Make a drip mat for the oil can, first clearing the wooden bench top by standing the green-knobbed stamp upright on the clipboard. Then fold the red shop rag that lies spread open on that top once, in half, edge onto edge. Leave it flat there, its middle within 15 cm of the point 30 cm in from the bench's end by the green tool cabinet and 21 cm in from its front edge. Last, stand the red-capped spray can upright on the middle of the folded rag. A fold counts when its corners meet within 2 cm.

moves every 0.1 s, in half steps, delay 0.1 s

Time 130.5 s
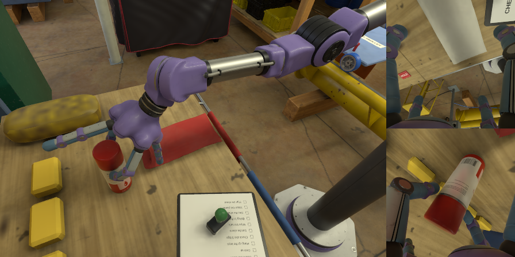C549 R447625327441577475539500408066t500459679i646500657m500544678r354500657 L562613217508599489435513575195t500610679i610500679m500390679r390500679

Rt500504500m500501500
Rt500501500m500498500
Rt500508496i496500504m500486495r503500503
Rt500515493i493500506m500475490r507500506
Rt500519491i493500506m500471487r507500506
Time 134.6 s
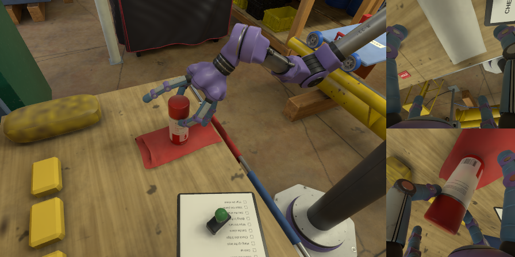C549 R490625371438577483527501404059t500463678i616500677m500542678r384500677 L562613217508599489435513575195t500610679i610500679m500390679r390500679

Rt500499500m500501500
R501498498t500497500m500503500
Rt500495500m500504500
R500500500t500481500i515500492m500516500r485500492
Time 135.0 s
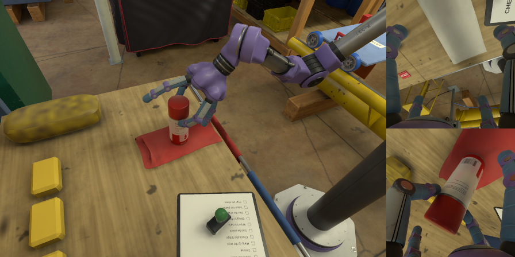C549 R490624371438577483527500404065t500460678i616500677m500544678r384500677 L562613217508599489435513575195t500610679i610500679m500390679r390500679

Rt500483500i520500488m500513500r481500489
Rt500489500i521500487m500509500r481500489
Ri516500489r484500489
Ri511500491r489500491
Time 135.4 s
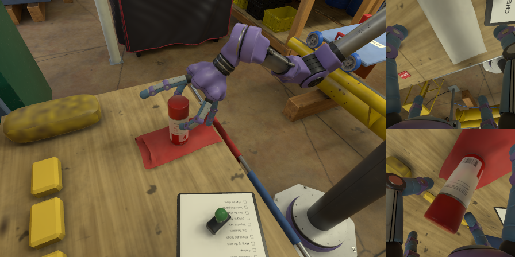C549 R490624371438577483527500404095t500443678i637500665m500557678r364500666 L562613217508599489435513575195t500610679i610500679m500390679r390500679

Rr493500494
Ri504500497r495500496
hold
hold
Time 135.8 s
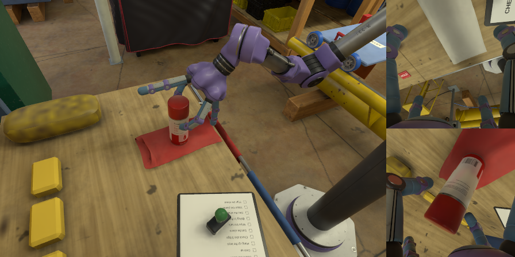C549 R490624371438577483527500404095t500443678i645500659m500557678r356500660 L562613217508599489435513575195t500610679i610500679m500390679r390500679

R510486503
R523470506
R535452510
R541440512
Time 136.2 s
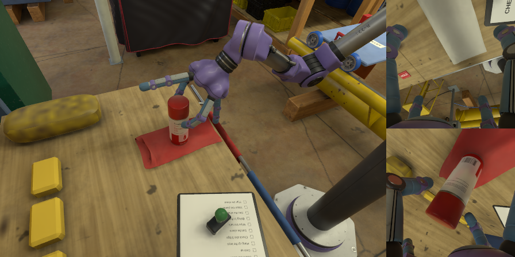C549 R493620372438577483527500404095t500443678i646500658m500557678r354500657 L562613217508599489435513575195t500610679i610500679m500390679r390500679

R546428513
R544422512
R537424511
R531434509
